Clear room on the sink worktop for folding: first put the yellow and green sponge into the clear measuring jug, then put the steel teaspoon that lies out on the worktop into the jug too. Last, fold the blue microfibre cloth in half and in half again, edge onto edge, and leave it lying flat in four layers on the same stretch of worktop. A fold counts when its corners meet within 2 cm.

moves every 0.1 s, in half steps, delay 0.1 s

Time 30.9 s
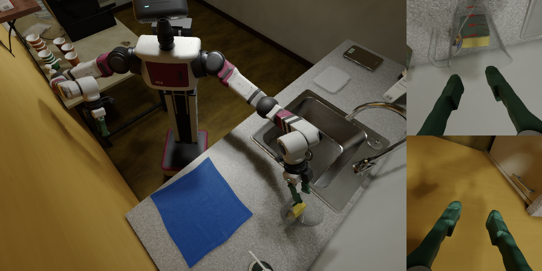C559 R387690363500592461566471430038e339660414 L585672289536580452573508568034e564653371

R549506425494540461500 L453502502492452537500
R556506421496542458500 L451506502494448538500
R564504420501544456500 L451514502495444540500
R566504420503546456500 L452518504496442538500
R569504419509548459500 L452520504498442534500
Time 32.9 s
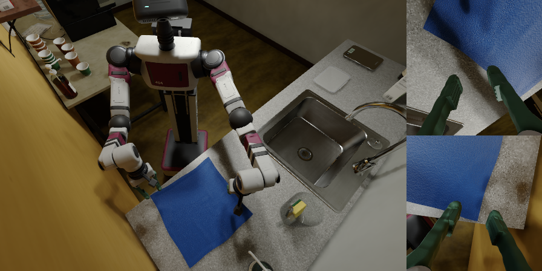C559 R450696298523593470419500441038e412672363 L531695300499599516400500496038e534647352

L492502509507488501500
hold
hold
L500500500
R497500500 L500502500
R497510500e500510500 L500510500e504520501
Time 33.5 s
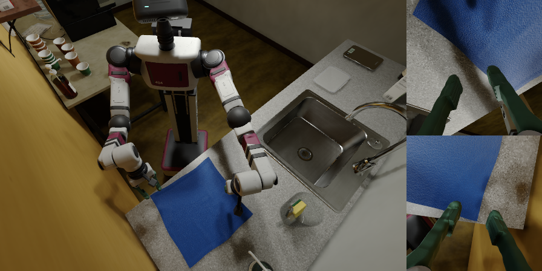C559 R449696298523592469419500441038e412672363 L530695302497598521401500488038e531644351

R500526500e500528500 L499526501e504536501
R500540500e500540500 L500540500e501544501
R501546499e501546501 L501546499500500500500e500546500
R500546500e501546501 L500546500e500546500
R500538500e500540500 L500538500e500540500
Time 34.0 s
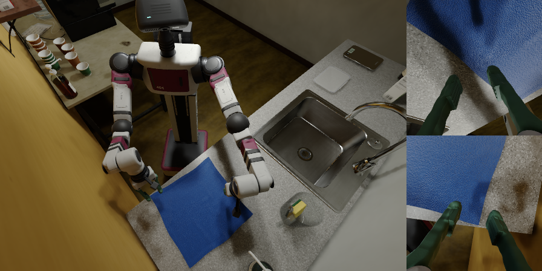C559 R449706298523592469419500441038e411680363 L530705302497598520401500488038e532653351

R499522501e501526499 L499522501e500526500
R499506501
hold
hold
hold
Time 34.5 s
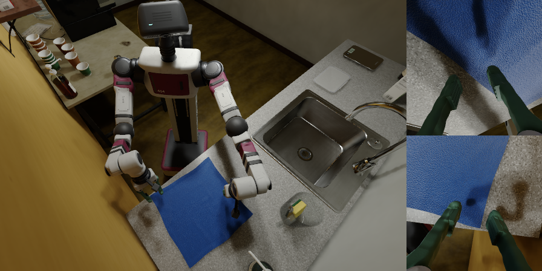C559 R449709298523592469419500441038e411686362 L529709302497598520401500488038e532659351

hold
R503518497499500499500 L500512497497510500500
R507534496496500496500 L501526496494520500500
R507540496496500496500 L503534497494526500500
R507538496496498499500 L501536499494528500500
R503524497 L497532503493526499500
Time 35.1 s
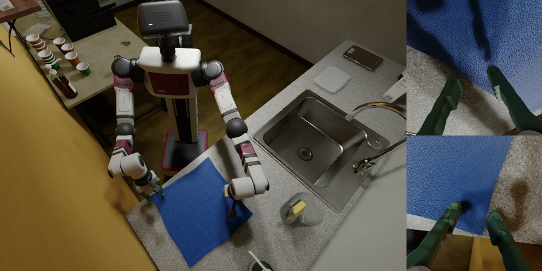C559 R450715297525591467419500441038e412690364 L530714301499598517400499501038e533665352

R500508500499500499500 L497526506494524500500
L499516504497514500500
hold
hold
R500506497501500501490
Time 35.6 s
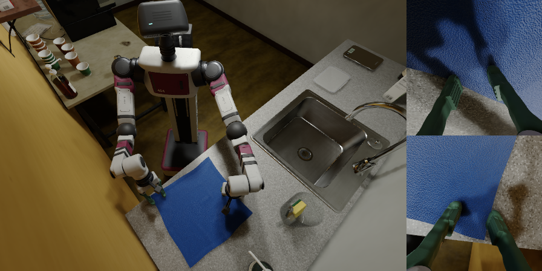C559 R451718297526590466420500440038e412692365 L529719302503599512402500517038e534673354

R500506497501500501490
R499506499500500500490
hold
R497506497501502501490
R499506496501502501490
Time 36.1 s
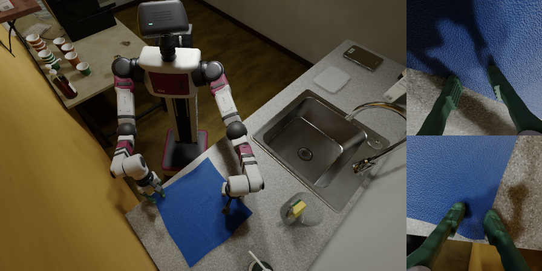C559 R451718297526590466420500440028e412692366 L529719302502599513402500517038e534673354

R500506497500500500490
R499506499500500500490
hold
R499504496501500501490
R499504496501500501491
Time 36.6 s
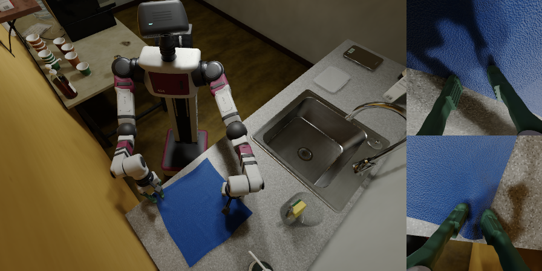C559 R451718297526590466420500440018e412692366 L529719302502599513402500517038e534673354

R499504499500500500493
hold
hold
hold
R500502497
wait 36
R507486501503500500500
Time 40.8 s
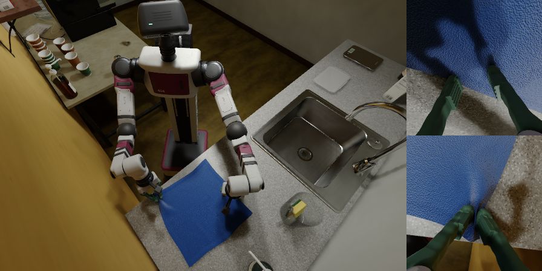C559 R451718297525591466420500440005e412692366 L529719302502599513402500517038e534673354

R516466504507498501500
R530444512511496500500
R540428522517498500500
R550424532521500501500
R557428539521500501500
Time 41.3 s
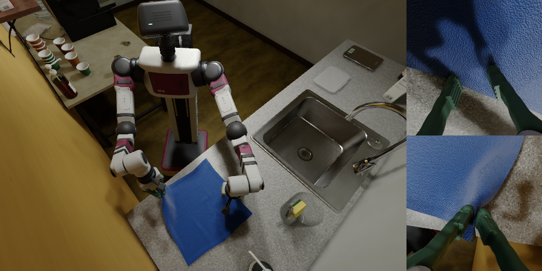C559 R457706300526593474421505439005e415682361 L529719302503599513402500517038e534673354

R566438544521498498500
R573452548521498495500
R577474552524498492500
R573496551525496488500
R559506540520496488500
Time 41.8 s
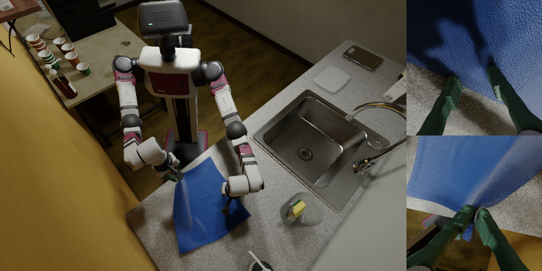C559 R478692315530595496422522441005e429665359 L529719302502599513402500517038e534673354

R540506525513498490500
R521504509
R507502501
hold
hold
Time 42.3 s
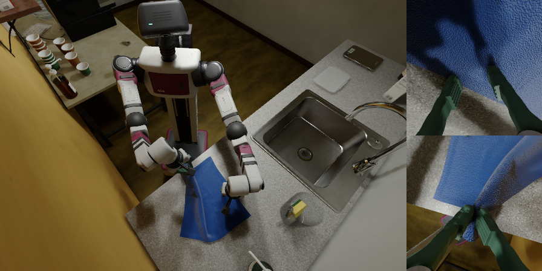C559 R485692320535594504424531442005e431666360 L529719302502599513402500517038e534673354

hold
hold
R500502497
R500502494
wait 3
R514510511508498494500
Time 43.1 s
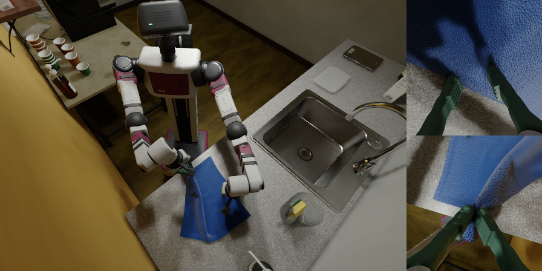C559 R485693319535594504424531442005e431665360 L529719302502599513402500517038e534673354

R532520525517496486500
R547532534524498475500
R553544540532502470500
R549550533533506471500
R540550525531510474500
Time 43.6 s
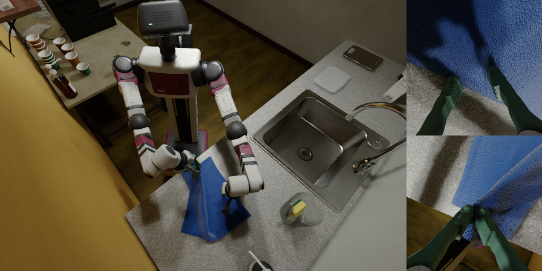C559 R494699327550584520432553449005e433671362 L529719302502599513402500517038e534673354

R530546515528514477500
R523542511527514481500
R519538510524514484500
R516536507521514487500
R510532504518512490500
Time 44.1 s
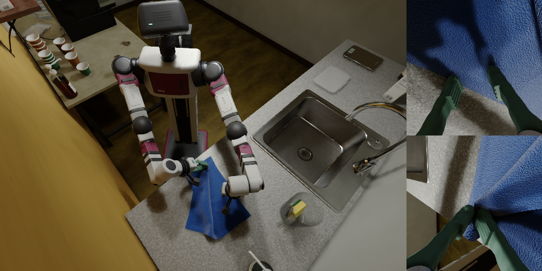C559 R503711332569565533441576474005e434679364 L529719302502599513402500517038e534673354

R506526503515510493500
R504516501510506496500
hold
hold
hold
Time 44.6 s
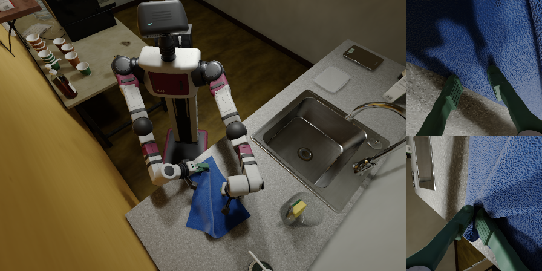C559 R504716333575556535445582487004e433681365 L529719302503599513402500517038e534673354

R503502503507502498500
R506498506515504495500 L501506499501500501500
R506502506517504497500 L501498499500502508500
R504508504514506497500 L498486493499502516500
R503508503510504498500 L484464482495506517500
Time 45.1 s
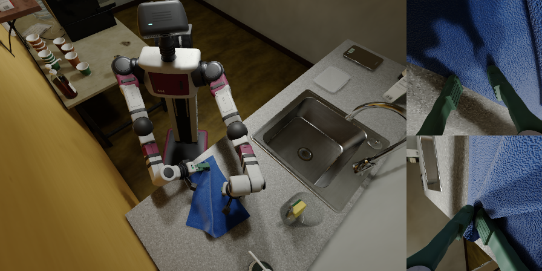C559 R505716334579549537448585498004e433681365 L529717301497599512402494519038e536672354

R501508504503502500495 L467444471489510514500
L450438463483512509500
R500508503501500501500 L434442456479514505500
L423460448476512502500
L418476441472508501500
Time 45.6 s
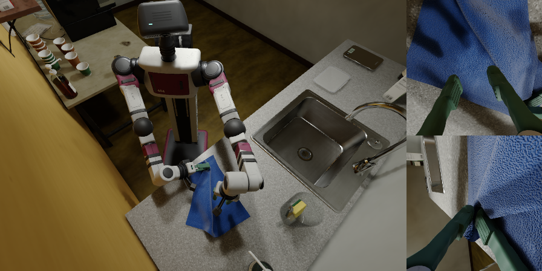C559 R505716334579548537448586500004e433682365 L516703292490599499405491530038e531664351

L417494437469504501500
L421510438470500502500
L427524443473498502500
L437534450475496503500
L455534463480496503500
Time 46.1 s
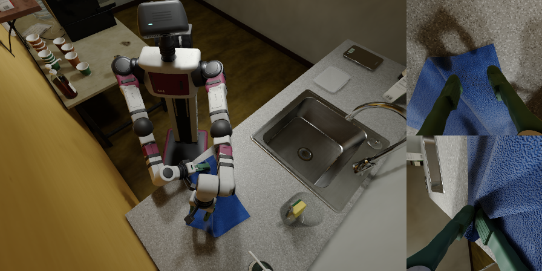C559 R505716334579548537448585500003e433682365 L494705277489596473406498534038e517662349

L473528476487496502500
L487516488
L497506494497500500500
hold
hold
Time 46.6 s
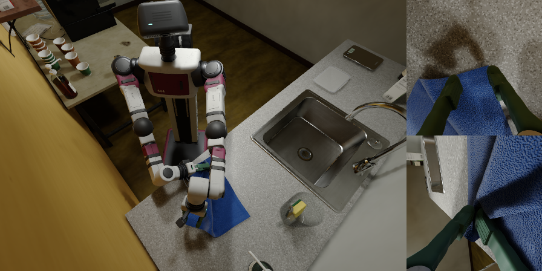C559 R505716334579548537448585500003e433682365 L488709272488593465405500532038e513664349

hold
hold
L504502499
L504504499
hold
hold
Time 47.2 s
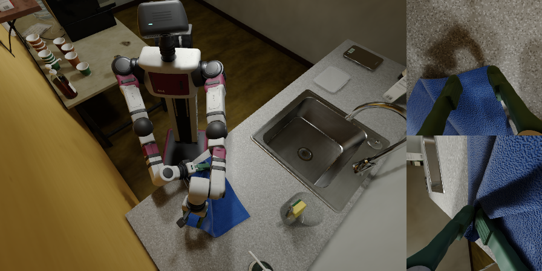C559 R505716334579548537448585500003e433682365 L489710272488593465405500532038e513664349

hold
R501506501 L499518496499500501500
L497536494
L497544494499502501500
L496540493497504500500
L497526494
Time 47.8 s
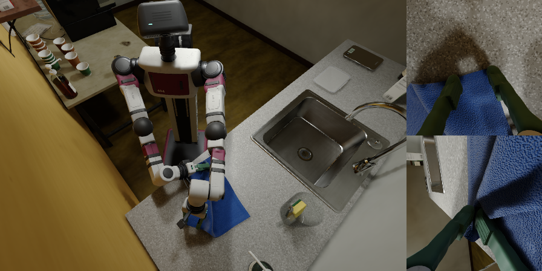C559 R505716334579548537448585500003e433681365 L488716272487593465405500533038e512665349

hold
R501506501 L500508500501500501490
L501508499503500500490
L501508499501500499490
hold
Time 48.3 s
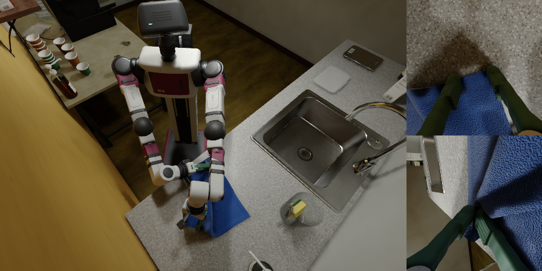C559 R505716334579549537448585500003e433681365 L488718271487592464406500534038e511663349

L501508499501500501490
L501508499501500501490
L501508499500500500490
L501508499500500500490
L501508499500498500490
